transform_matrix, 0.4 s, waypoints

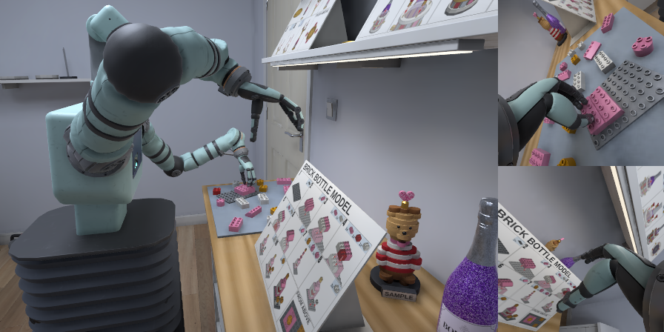R 413 -265 383, 16 -27 -95, 93 -27 23, 81, tips 13 -10 103, 18 89 104, 3 89 105. L 467 338 54, 1 0 -100, -43 90 0, 20, tips 13 -23 104, 18 -55 106, 3 -56 105. Base. Camera 228 -883 504, 19 94 -29, 98 -20 -2
right matrix: 0.320 0.934 0.160 0.413 0.924 -0.269 -0.273 -0.265 -0.212 0.235 -0.949 0.383; gripper: 0.081; thumb: 0.013 -0.010 0.103; index: 0.018 0.089 0.104; middle: 0.003 0.089 0.105
left matrix: -0.902 -0.432 0.008 0.467 -0.432 0.902 0.002 0.338 -0.008 -0.002 -1.000 0.054; gripper: 0.020; thumb: 0.013 -0.023 0.104; index: 0.018 -0.055 0.106; middle: 0.003 -0.056 0.105
base: 0.000 0.000 0.000

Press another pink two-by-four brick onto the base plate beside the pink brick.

right matrix: 0.320 0.934 0.161 0.413 0.924 -0.270 -0.273 -0.265 -0.211 0.236 -0.949 0.383
left matrix: -0.902 -0.432 0.008 0.468 -0.432 0.902 0.002 0.338 -0.008 -0.002 -1.000 0.045; index: 0.018 -0.056 0.106
